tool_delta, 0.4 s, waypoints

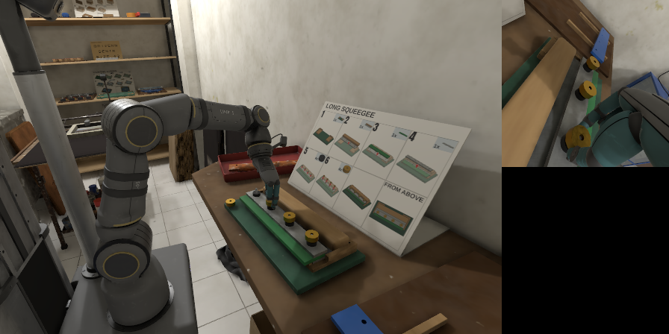R 36 357 585, 0 100 0, 20 0 -98, 11, tips 10 22 104, 14 55 106, 6 37 53. Base. Camera 1280, -2 40 91, 100 5 0

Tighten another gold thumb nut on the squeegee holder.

R500499500500500502501t500498500i500501500m500500501 B500500500
